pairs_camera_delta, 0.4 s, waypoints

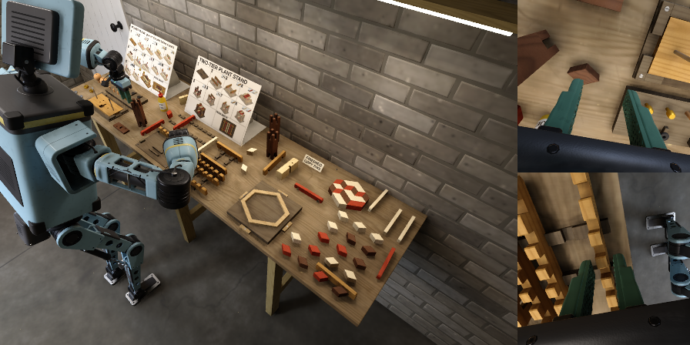R -295 14 1368, 0 67 74, -66 56 -51, 22. L -670 -374 1642, 0 67 74, -76 -48 44, 44. Base. Camera 1076, 0 -67 -74

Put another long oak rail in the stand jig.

R: position x=+1 y=+15 z=+17 rotation rx=+0.1 ry=+0.1 rz=+0.0 | L: position x=+0 y=+0 z=+0 | base forward=+0 left=+0 turn_left=+0.0
